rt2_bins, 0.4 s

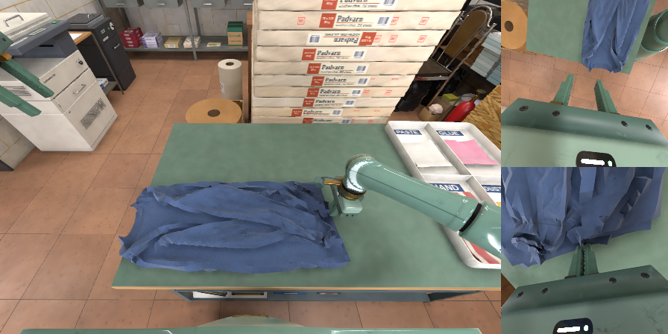R 434 -267 846, 1 5 -100, 100 -1 1, 3. L 466 405 1230, 17 -28 -95, -99 0 -17, 40. Base. Head 0 50. Camera 120 0 1445, 64 0 -77, 0 -100 0

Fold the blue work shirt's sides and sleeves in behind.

0 120 143 128 128 128 128 255 128 128 128 128 128 128 162 128 128 128 128 128
